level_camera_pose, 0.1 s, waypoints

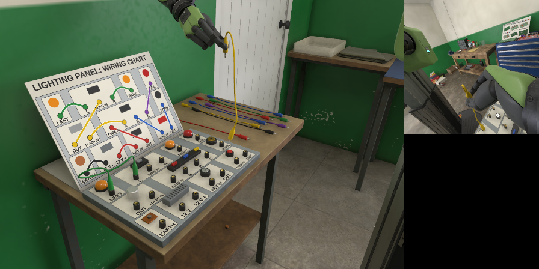R 56 170 809, 77 61 -19, -20 -4 -98, 0, tips 15 37 124, 16 59 125, 7 45 63, -11 43 56. Camera 1332, 0 47 88, 100 -1 0
R514542452577561481480496402000t500500500i500500500m500500500r500500500

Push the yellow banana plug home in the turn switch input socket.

R514544452577561481480495402000t501516495i503484494
